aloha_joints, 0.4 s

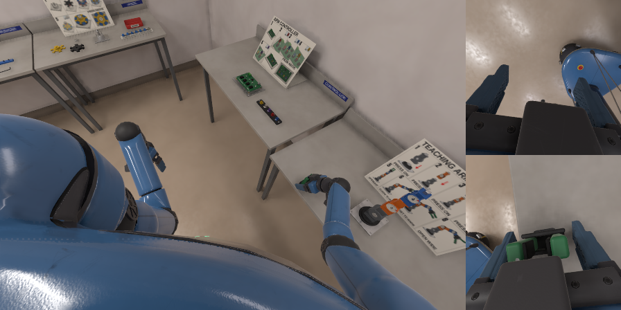R joints 9 19 51 33 -58 -75, 589 -188 772, 33 42 -85, 78 -63 -1, 78. L joints 46 6 109 0 -115 -46, 345 489 954, 0 0 -100, 0 -100 0, 94. Torso joints 770. Base. Camera 95 24 1681, 49 18 -85, 34 -94 0
[0.801, 0.111, 1.894, 0.000, -2.005, -0.801, 1.00, 0.149, 0.333, 0.893, 0.578, -1.006, -1.302, 0.83, 0.770, 0.000, 0.000, 0.000]

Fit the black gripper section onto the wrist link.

[0.801, 0.111, 1.894, 0.000, -2.005, -0.801, 1.00, 0.147, 0.337, 0.882, 0.579, -0.997, -1.305, 0.41, 0.770, 0.000, 0.000, 0.000]
